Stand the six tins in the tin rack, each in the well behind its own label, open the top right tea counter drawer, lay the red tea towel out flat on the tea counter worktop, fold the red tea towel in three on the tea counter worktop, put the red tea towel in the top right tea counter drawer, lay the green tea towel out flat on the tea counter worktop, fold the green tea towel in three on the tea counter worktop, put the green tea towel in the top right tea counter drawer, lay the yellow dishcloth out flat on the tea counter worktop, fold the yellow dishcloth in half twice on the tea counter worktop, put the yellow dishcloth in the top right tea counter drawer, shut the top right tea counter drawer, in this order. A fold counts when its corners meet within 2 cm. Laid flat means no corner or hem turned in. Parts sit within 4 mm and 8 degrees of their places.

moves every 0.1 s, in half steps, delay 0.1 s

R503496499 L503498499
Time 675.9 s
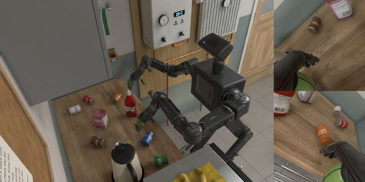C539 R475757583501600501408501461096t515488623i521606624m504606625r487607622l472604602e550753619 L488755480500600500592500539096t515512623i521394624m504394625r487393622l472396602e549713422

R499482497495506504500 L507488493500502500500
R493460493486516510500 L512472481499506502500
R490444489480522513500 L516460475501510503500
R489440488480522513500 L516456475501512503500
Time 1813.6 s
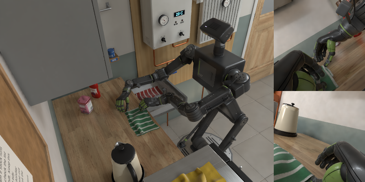C539 R452769529506572431449442436026t515526625i521567625m504567625r488568622l473570609e527751608 L483768534435576502575565514010t515466624i521440625m504441625r487440621l472438609e559720469

Rt499499500 L501500498e477444521
Le486466519
Lt499507502
hold
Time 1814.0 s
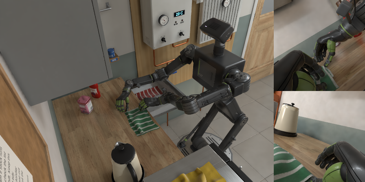C539 R452769529506572431449442436026t515526625i521567625m504567625r488568622l473570609e527751608 L483768534435576502575564514011t515467624i521440625m504441625r487440621l472438609e556712472

hold
hold
R500480504 L503482499e503500492
R498464511t500499500 L501464498t499508501i500499500m500498500r500499500l500499500e506502483
R503458521 L503462495499498497500t500503500e506502483
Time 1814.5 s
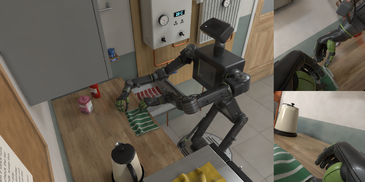C539 R452766529506572431449442436027t514526625i521567625m504567625r488568622l473570609e527750610 L483766534435576502576564514016t514471626i521440625m504440625r487440621l472438609e556712470

R514464530 L507472488500498493500t501498499i500497500m500497500r500497500l500497500e506496480
R522474528502502501500 L512480481499498490500
R527484521504504500500t500499500i500502501m500502500r500501500l500501500 L516482470499498490500t501499499i500497500m500497500r500497500l500497500
R527492514509506501500 L522484462499498490500
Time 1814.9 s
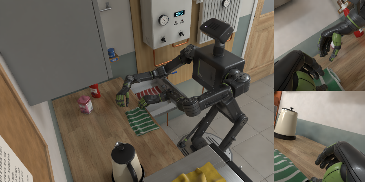C539 R454760535505573432449443436027t515525625i521567625m504567625r488568622l473570609e529750617 L484761530440580501579560514018t515470625i521437625m504437625r487437621l472435609e558710465

R528496508513508501500t500498500i500502500m500502500r500502500l500502500 L526488455499498490500t500502499i500497500m500497500r500497500l500497500
R529496506513510501500 L528490451499496490500t500502500e517474458
R530496509512510503500t501498500i500502500m500502500r500502500l500502500 L528492451499496490500t500503500i500497500m500497500r500497500l500496500
R530498509512510503500 L526494455497498489500
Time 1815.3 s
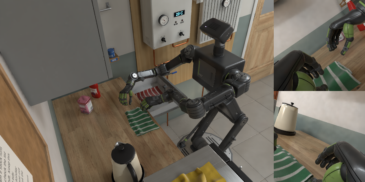C539 R460760537500579438445448434031t514524625i521570625m504570626r488570622l473572609e533749626 L490759521446584499583554516023t515472624i521434625m504434625r487434621l472432609e561705456

R529498506513508501500t500498500i500502500m500502500r500502500l500502500 L525494459497498489500t500504500i500496500m500497500r500496500l500496500
R527496505513508501500 L523496463499496490500e516480470
R528498504513510501500t500498500i500502500m500502500r500502500l500502500 L523498463500496488500t500504500i500496500m500496500r500496500l501497500
R530498505513510501500e506486525 L525500464500496488500
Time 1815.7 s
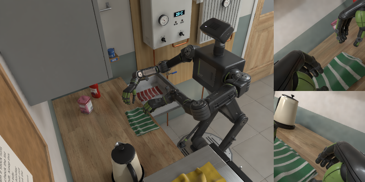C539 R465760539495584447441454433035t515522625i521572625m504572626r488572622l473574609e535747632 L495758512452588497586547517030t515476624i521430625m504431625r487430621l472428609e565701449

R530498505512510503500t500498500i500502500m500502500r500502500l500502500e505488522 L527500465500496488500t500503500i500497500m500496500r500497500l500497500
R531498503512508503500 L526500466500496488500
R529500502513508501500t500498500i500502500m500502500r500502500l500502500 L527502468500498488500t500504500i500497500m500497500r500497500l500496500
R529500502513510501500 L528504466499498487500t500503500
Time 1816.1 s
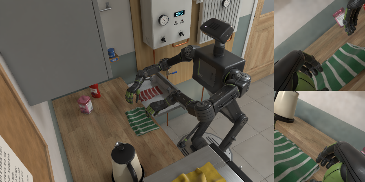C539 R471761541490589455437459434039t515520625i521574626m504574626r488574622l473576609e537745636 L500759505461592496590539519037t515479624i521427625m504426625r487426621l472424609e570699443

R531500500513510501500t500498500i500502500m500502500r500502500l500502500 L528506466499496487500t500504500i500496500m500497500r500496500l500496500e518486478
R530500497513510501500 L527506468500496488500e516484482
R530502497513510501500t500498500i500502500m500502500r500502500l500502500 L529506469499496490500t500504500i500496500m500496500r500496500l500497500
R530504497515510502500 L530510467500496488500
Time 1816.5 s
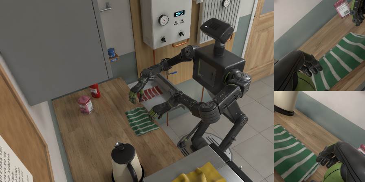C539 R477761541486593465433465435043t515518625i521576626m504576626r487576622l473578609e538747635 L506761498469595495593531521045t515483624i521423625m504423625r487422621l472420609e574697438

R531502496514510504500t500498500i500502500m500502500r500502500l500502500 L529510469500498488500
R532504494512510503500 L517506480
R530504493513508501500t500498500i500502500m500502500r500502500l499502500 L507500493
R531506491513508501500
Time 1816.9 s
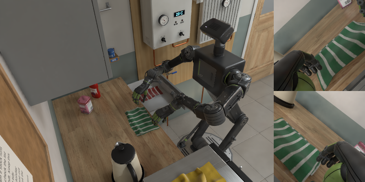C539 R483763541482595476428470437047t515516625i521578626m504578626r487578622l473580609e539750632 L511763493475597494594526522050t515486624i521421625m504421625r487420621l472419609e577696435

R530506490513508501500l500501500
R520502494509506501500
hold
hold
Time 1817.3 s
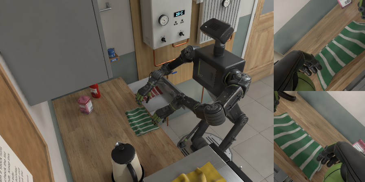C539 R487764540480597484425474439050t514515625i521579626m504579626r487579622l473582609e539753629 L510763493475597494594526522050t515486624i521421625m504421625r487420621l472419609e577696435

hold
R507506497 L503506499
R510514495499500502500 L503512495499498502500
R511516493 L501516494
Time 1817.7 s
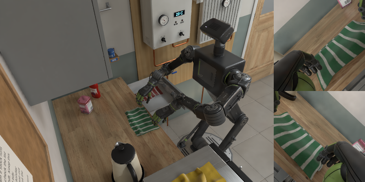C539 R488765539480597484426474439050t514515625i521579626m504579626r487579622l473582609e540753629 L510764492475596494594526523050t515486624i521421625m504421625r487420621l472419609e577697435

R511514493 L501516494499500502500
R508516495499500502500 L500516496e499508502
R507518497 L500516496e498508503
R504518498 L501514498e498510503
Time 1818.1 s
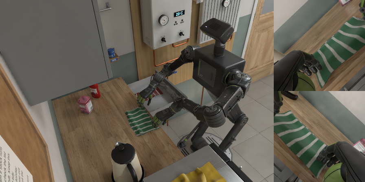C539 R489769538479596483426473439050t514515625i521579626m504579626r487579622l473582609e543755629 L510768491474596493594527523050t515486624i521421625m504421625r487420621l472419609e577699436

R504518498 L504516498e498510503
R504516498 L504516498
R501516498 L501514498
L501508498
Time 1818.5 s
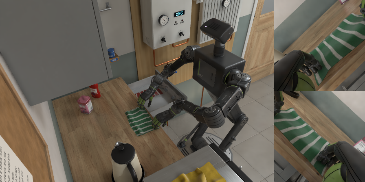C539 R489773538479596483426473439050t514515625i521579626m504579626r487579622l473582609e544756629 L510772491474596493594527523050t515486624i521421625m504421625r487420621l472419609e577702436

R503502499 L503502499
hold
L503502499500500500500
hold
Li500500501m500500501
R503502499498500499500 L503502499500500500500
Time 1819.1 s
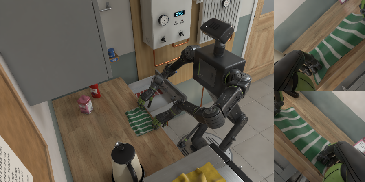C539 R489774538478596483426472439050t514515625i521579626m504580625r487579622l473582609e545756629 L510772491473596493593528523050t515486624i521420625m504420625r487420621l472419609e577702436

R506502501496500502500 L506502501500500504500
R510504504497500505500 L512504503499498506500i500501500
R511504505496500507500m500499500 L514506504499498506500
R511504505494500506500 L515506507497500508500m500502500
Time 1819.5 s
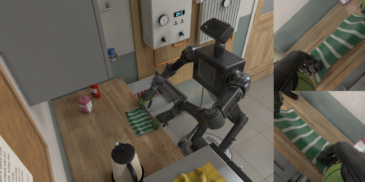C539 R490774538475595480427468440050t514515625i521579626m504581626r487579622l473582609e548757631 L511772491469595492592532523051t515486624i521420626m504419626r487420621l472419609e577704436

R511504505494500506500m500497500 L515506507497500508500
R511504505494500506500 L516504505497500508500
R513504506494500506500 L514504504499500509500i500501499m501503499
R512504507496502507500m500497499 L513506506499500509500
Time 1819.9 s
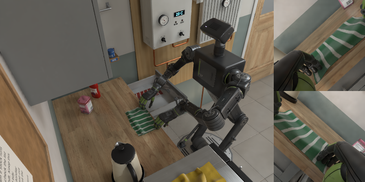C539 R492774539470592475429461441050t514515625i521579626m504581626r487579622l473582609e553758633 L513773492462592490589539522051t515486624i521421626m504420626r487420621l472419609e577707436

R510504506496502507500m500496499 L515506507497500508500
R511504505494500506500 L515504507497500508500m500503500e497510505
R511504505494500506500 L514504504499500509500e497506505
R511504505494500506500 L514504504499500509500e500512504
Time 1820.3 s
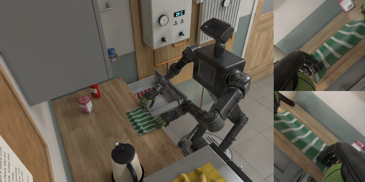C539 R494775540465589471431455444050t514515625i521579626m504580625r487579622l473582609e558759635 L515774493456589489586545522050t515486624i521421625m504420625r487420621l472419609e577710437

R511506505496502507500 L515504507499498506500
R511506505496502507500 L515504507499498506500
R511506505494500506500 L513504506497500508500
R510506504494500506500 L511504505497500508500m499503500
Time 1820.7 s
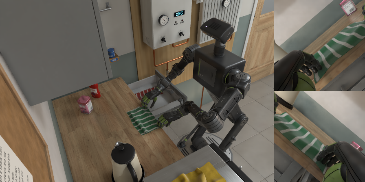C539 R496776541461586468433449446050t514515625i521580626m504580625r487579622l473582609e564760637 L517774495451586487583551522050t515486624i521421625m504420625r487420621l472419609e577713438

R508504503 L510504504500500504500
Rm501496500
Ri500499499
hold
Ri500499500 Lm501504499
hold
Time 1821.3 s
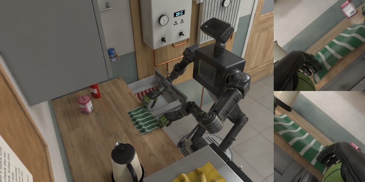C539 R496776541459585466434447447050t514515625i521579625m504579625r487579622l473582609e567760637 L518774495449585487582553521050t515486624i521421625m504420625r487420621l472419609e577715439

hold
Rm500496500 Le486482508
Ri500501500 Le471460517
Le461448528
L501500498m500504500e461444532
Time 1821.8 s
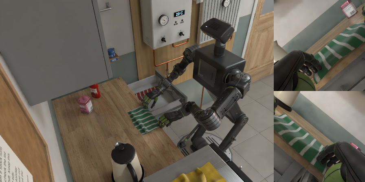C539 R496776541459585466434447447050t514515625i521579625m504579625r487579622l473582609e567760637 L518774495448585487582553521050t515486624i521421625m504420625r487420621l472419609e572708442

Rm499497500 Le463448536
hold
hold
hold
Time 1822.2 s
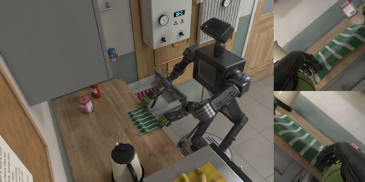C539 R496776541459585466434447447050t514515625i521580625m504579626r487579622l473582609e567760637 L518774495449585487582553521050t515486624i521421625m504421625r487420621l472419609e567701446

R498504499497502505500t501501500i500498500m500496500r500499500l500499500 L501502498499500506500t500498500i500501501m500504500r501502500l500501500
R498506499492502509500t501505499m501498499r500495500l500494500 L499504497496500514500t501495500i500502501m500502500r501506500l500506500e501526503
R498506499490500513500t500503500i500496500m500497500r500497500l500497500 L499504497495500516500t500497500i500503500m500502500r500503500l500503500e503534502
R498506499490500513500t500507499i500496500m500497500r500495500l500495500 L500504500495500516500t501492499i500505499m500503499r500506500l500505500e507536497
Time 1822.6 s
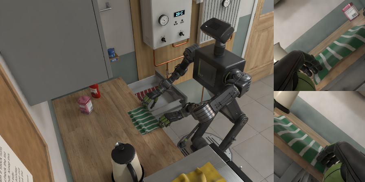C539 R496776540453580462437440450045t515518624i521578625m504578625r487576622l473578609e572762635 L517775495442580485578560520045t515483624i521423626m504423625r488424621l472423609e567705447

R499504497490502513500t500501500m500496500r500499500l500499500 L498504499497500517500t500498500i500503500m500503500r500501500l500501500
R499504497493502512500t500507499i500496500m500498500r500496500l500496500 L498502499497500517500t500493499i500504500m500502500r500504500l500504500e507534500
R497502498493500512500t500502500i500496500m500496500 L498500499496500514500t499498500i500504500m500504500l500502500e511534497
R497500498492500509500t500503500i500495500m500495500r500495500l500496500 L498498499497500512500t500498500i500502500m500501500r500504500l500504500
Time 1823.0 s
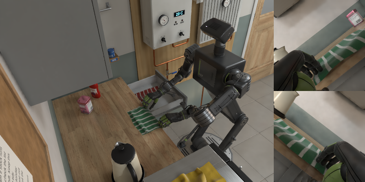C539 R495776540446573457443431455036t515524624i521574625m504575625r487572622l473574609e579765632 L516775495433572483570569518035t515477624i521427625m504426625r488428621l472426609e569713446

R497500498492500509500t500502501i500495500m500495500l500496500 L498498499498500511500t501490499i500507499m500503500r500503500l500503500e508522498
R497500498495502508500t500503500i500495500m500495500r500496500l500496500 L497498498498500511500t500498500i500505500m500504500r500504500l500504500
R498498499497502505500t500503500i500495500m500495500 L498496496t500498501i500504500m500504500l500503500e511516493
R499498497t500504500i500495500m500495500r500496500l500496500 L498496499499500502500t499500501i500504500m500504500r500504500l500504500e514514490
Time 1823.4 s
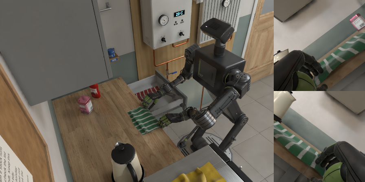C539 R494776539442567454447426458028t515526624i521569625m504570625r488567622l473570609e583767628 L515774494429568482565574517027t515473624i521431625m504430625r488432621l472430609e571716446

R497498498t500501500i500497500m500497500r500496500l500496500 L498496499t500498500i500504500m500504500e514512490
R497498498t500506499i500495499m500497499r500495500l500495500 L498496499t500496500i500505500m500504500r500504500l500504500e511508490
R497496498503500495500t500503500i500496500m500495500r500498500l500498500 L498494499500500496500m500504500e512504489
R499494497508500491500t500506498i500496499m500498499r500497500l500497500 L498494499502500489500t500498500i500502500m500501500r500504500l500504500e512496484
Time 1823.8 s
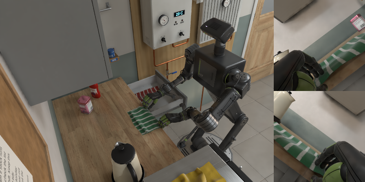C539 R493775538443568455446427458020t515531624i521565625m504566625r487563622l473565609e581767629 L515774494429568481566573517019t515470624i521435626m504435625r488437621l472435609e573718443

R499494497509500489500t500502500i500496500m500496500 L497494498504500486500t501488496i500508498m500503499r500504500l500504500
R497494498509500489500t500505499i500496499m500498499r500497500l499497500e451484521 L497492498504500486500t502477492i499513496m500506498e512494484
R499492497510500487500t501514496i499491498m500496499 L498492499504500486500t502476490i499514495m500507498r500502500
R499492497511500486500t502524490i499486495m501493497r500498500l500498500 L500494500505500484500i499512496m500506498r500502500l500502500
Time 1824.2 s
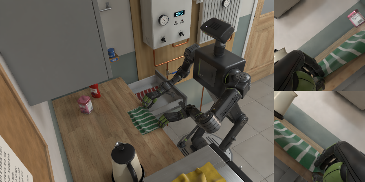C539 R493774538449576460441435453011t516536623i521562625m504563625r487560622l472562609e572764633 L514772494437576483573566519000t516455620i520440624m504440623r488441621l472439609e576716440

R499490497510500487500r500498500l500498500 L501494498505500484500i500513496m500504499r500502500
R499492497510500487500t502515493i500489496m500494498r500498500l500498500 L501494498505500484500t501487494m500503499r500502500l501502500
R501492498508498491500 L500494500504500486500i500514495r500502500l501502500
R501492498505498492500i499489496r500498500l500499500 L500494500502500489500t501486494m500503499r500502500l500502500
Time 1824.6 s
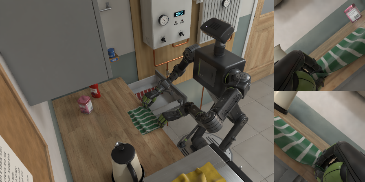C539 R493773538456583465435444448000t517546619i521558624m504560624r488558622l472559609e563761634 L514771494445583486580556521000t517453620i521441625m504443623r488443621l473441609e576713438

R501492498504500493500t501513494m500494498l500498500 L502494501501500494500i499514495r500502500l500502500
R501492498505500496500 L503492499501500494500
Ri500488496m501494498r500499500 L501494498t501486494i499515495m500503500r500501500l500501500
R503496499500500500500t502514494 Lm500504499l500501500
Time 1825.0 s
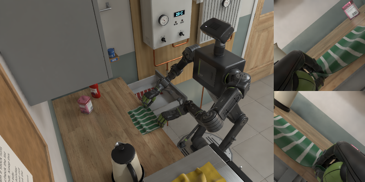C539 R493772538459585468434448447000t516546620i520557624m504560624r488556622l472558609e560760634 L514770494449585487582552521000t517453620i521441625m504444623r488445621l472443609e576711438

Rm501493498l500499500 Lt501486493i499516494r500501500l500501500
Ri499487495r500499500 Lt501485493m501504499r500502500l500502500
Rt501515493m500492497r500498500l500498500
Li499517494m500504499
Lt501484492r500501500
Lm500505498l500501500
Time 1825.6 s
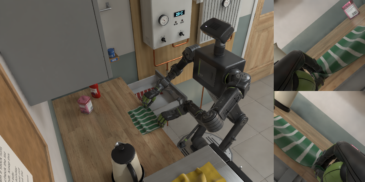C539 R493772538459585467433447447000t516546620i520557625m504559625r488554622l472556609e560760634 L514770494449585487582553521000t517452621i523441626m504445624r488447621l472445609e576711438

Lr500501500
Li497517493
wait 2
R500498500
hold
R500498500
Rt502516493
Ri500486495
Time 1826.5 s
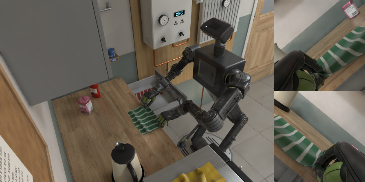C539 R492772538459585467433447447000t517546621i521558625m504559625r488554622l472555609e560760634 L514770494449585487582553521000t517452621i522442626m504446624r488448621l472446609e576711438

hold
Rr500499500
Rm500491497l500499500
R501492498t501517492i498485494 L500494500
R499482497501496498500 L495486497501504498500e500480496
R495476497r500499500 L490478494501506498500
R494474499501496498500l500499500 L488476493501504498500
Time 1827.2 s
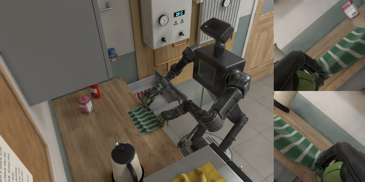C539 R492770538460586467434448446000t516546621i520557625m503559625r488553622l473554609e557758635 L513769493449585488583552520000t517452621i522442626m504446624r488448621l472446609e577708437

R493474496502496497500i500485494 L488478493502502497500
R491474492502498497500 L490478494500502496500
R488476493502500497500 L488476493500500496500
R488478493505500496500 L488476493500500496500
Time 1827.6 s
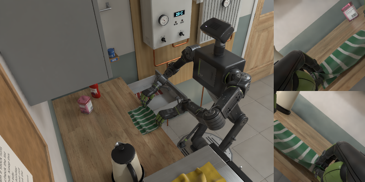C539 R490765536462587468434450444000t517546621i522557625m503559626r488552622l473554609e550756634 L510764492452587489585549519000t517452621i522442626m504446624r488448621l472446609e577703435

R486478492505500496500 L487478490500500496500
R486478492502500497500 L487480490500500496500e499472497
R487478490502500497500 L486480492503500495500
R486478492503500495500m501491496 L485480493503500495500
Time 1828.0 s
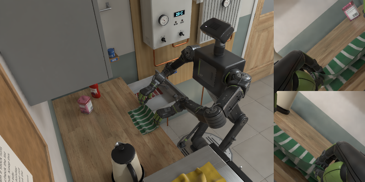C539 R486761535465589470432454443000t517546621i522557625m503559626r488552622l473554609e543755631 L507760490455589490587546519000t517452621i522442626m504446624r488448621l472446609e578698435

R485478490504500498500 L485478490500500496500
R485482490504500498500 L485482490500500496500
R485482490502500497500 L485482490502500497500
R483482489503500495500 L483482489500500496500
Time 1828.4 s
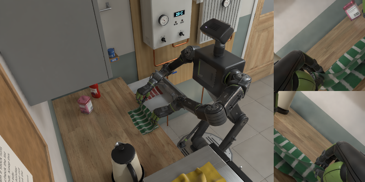C539 R482757533467590472431457442000t517546621i522557625m503559626r488552622l473554609e538753627 L503757489458590491588543519000t517452621i522442626m504446624r488448621l472446609e578695434

R486486492e481484486 L486486492
Re492488495 L495492497501500498500
R500494500
hold
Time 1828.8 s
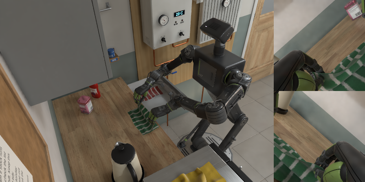C539 R480755532469591474430459441000t517546621i522557625m503559626r488552622l473554609e535751625 L500755487460591491589541520000t517452621i522442626m504446624r488448621l472446609e578693434

R503496499
hold
hold
hold
hold
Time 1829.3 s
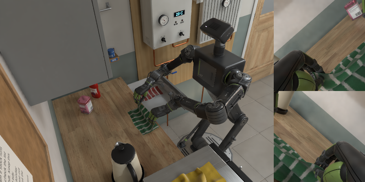C539 R480755532469591473430459441000t517546621i522557625m503559626r488552622l473554609e535751625 L500755487460591491589541520000t517452621i522442626m504446624r488448621l472446609e578693434

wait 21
R493488500 L494486499
R484476499499500502500 L486476496499500502500
R480474497 L482472496
R480476497499500502500 L482474496501500503500
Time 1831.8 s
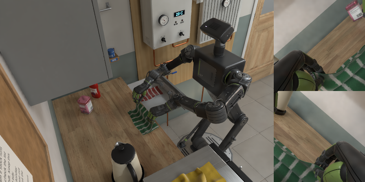C539 R477752531468591473430459441000t517546621i522557625m503559626r488552622l473554609e533750624 L498751487460591491589541520000t517452621i522442626m504446624r488448621l472446609e578691435

R480478497499498502500 L481478493500500504500
R480480494498498503500 L482482491e498490503
R481484493 L482486491e493488507
R481488493499500502500 L480490490499500502500
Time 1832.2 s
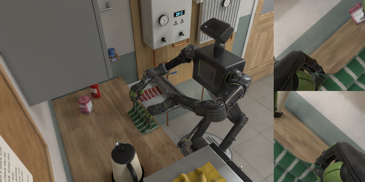C539 R472749530468590472432457441000t517546621i522557625m503559626r488552622l473554609e530748622 L493747485458590491588543520000t517452621i522442626m504446624r488448621l472446609e577688435

R478492491498500503500 L480494490500500504500
R479500489 L479500489
R478496486498500503500 L477496488500500504500
R478496486 L477496488
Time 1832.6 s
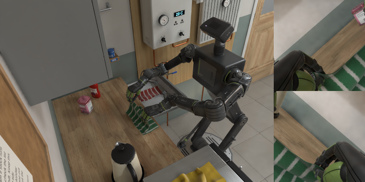C539 R466748528466589471432455442000t517546621i522557625m503559626r488552622l473554609e528747620 L487747483456589490587545519000t517452621i522442626m504446624r488448621l472446609e577689436

R477498488498500503500 L478498486498500503500
R477498488 L478500486
R480500487 L480502487501500503500e493500507
R481502488499500502500 L481504488e494504506
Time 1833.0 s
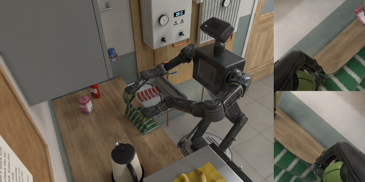C539 R461748525465589470433454442000t517546621i522557625m503559626r488552622l473554609e526747616 L482747480455588490586547519000t517452621i522442626m504446624r488448621l472446609e575690437

R481512488 L483512489e495510504
R481518488 L483520489
R485524490 L486524492
R490522494 L493520493
